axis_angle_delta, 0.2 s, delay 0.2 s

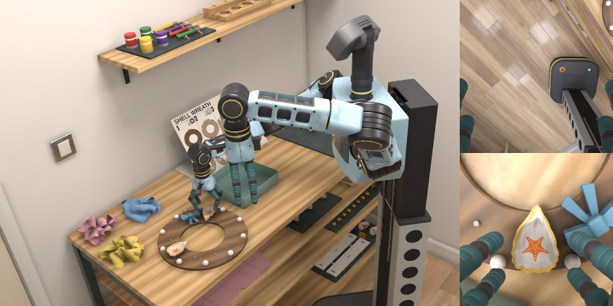R 573 -180 71, 0 0 -100, 96 -27 0, 54, tips 19 -35 131, 19 35 131, -19 37 131, -19 -37 131. L 452 357 524, 0 0 -100, 0 -100 0, 112, tips 19 66 131, 19 -66 131, -19 -66 131, -19 66 131. Base. Camera 495 1372 1242, -2 -85 -53, -99 8 -10

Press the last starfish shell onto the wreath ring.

right position: 0.0 0.1 0.2; rotation: 0.15 0.98 -0.11 0.2; gripper: 5.5; thumb: 0.0 0.0 0.0; index: 0.0 0.1 0.0; middle: 0.0 -0.1 0.0; ring: 0.0 0.1 0.0
left position: 0.0 0.0 0.0; rotation: 0.44 -0.90 0.04 0.1
base: 0.0 0.0 0.0
